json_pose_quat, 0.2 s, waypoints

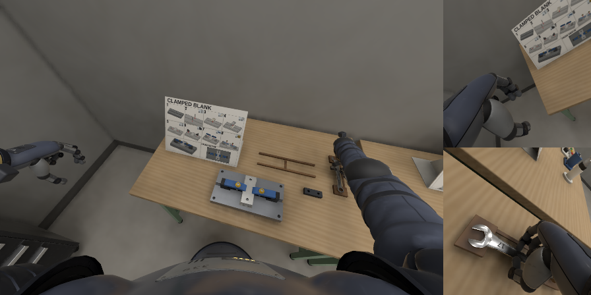R 506 -606 10, 3 11 -99, -37 -92 -11, 5, tips 17 33 106, 18 60 108, 6 46 63, -10 43 56, -22 42 51. L 350 430 348, 0 0 -100, -98 18 0, 49, tips 15 -15 124, 24 -78 125, 6 -79 125, -10 -40 66, -21 -39 60. Base. Camera 123 0 754, 59 -1 -80, -1 -100 0
{"right": {"position": [0.506, -0.606, 0.010], "rotation": [0.054, -0.980, 0.191, -0.004], "gripper": 0.005, "thumb": [0.017, 0.033, 0.106], "index": [0.018, 0.060, 0.108], "middle": [0.006, 0.046, 0.063], "ring": [-0.010, 0.043, 0.056], "little": [-0.022, 0.042, 0.051]}, "left": {"position": [0.350, 0.430, 0.348], "rotation": [0.000, 0.642, -0.767, 0.002], "gripper": 0.049, "thumb": [0.015, -0.015, 0.124], "index": [0.024, -0.078, 0.125], "middle": [0.006, -0.079, 0.125], "ring": [-0.010, -0.040, 0.066], "little": [-0.021, -0.039, 0.060]}, "base": [0.000, 0.000, 0.000]}

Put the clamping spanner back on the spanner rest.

{"right": {"position": [0.507, -0.606, 0.010], "rotation": [0.054, -0.980, 0.191, -0.005], "gripper": 0.003}, "left": {"position": [0.351, 0.429, 0.348], "rotation": [0.001, 0.641, -0.768, 0.002], "index": [0.023, -0.078, 0.125], "middle": [0.006, -0.078, 0.125], "ring": [-0.010, -0.041, 0.066]}}
